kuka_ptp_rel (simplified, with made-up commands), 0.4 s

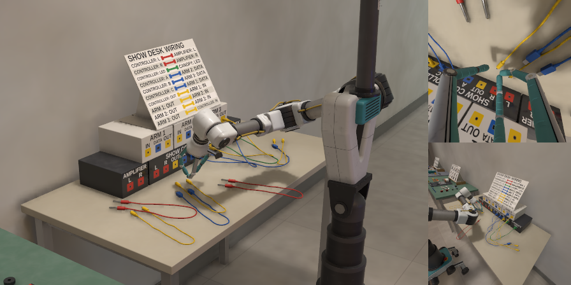R joints 65 16 -83 101 34 -104 4, 640 -11 48, 46 -25 -85, 31 95 -11, 20, tips 0 -35 199, 6 3 200, -6 3 200. Torso joints 353. Base. Camera -625 1613 940, 54 -76 -35, -81 -58 1

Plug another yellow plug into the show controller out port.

PTP_REL {A1 -1.72, A2 -1.82, A3 -0.72, A4 -4.38, A5 -1.42, A6 0.94, A7 2.68}
GRIP(19.7)
